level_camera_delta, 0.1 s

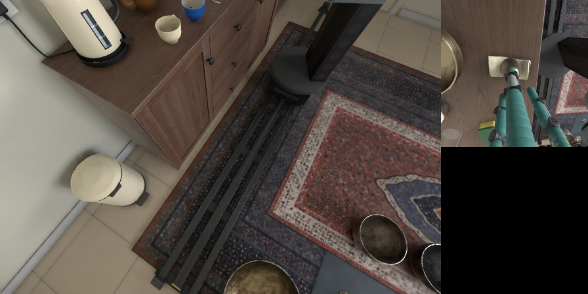R 272 369 1380, 0 100 -1, 98 0 20, 50. Base. Camera 1297, 0 93 37, 100 0 0

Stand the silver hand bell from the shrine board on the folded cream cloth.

R500516501501500500500 B500500500
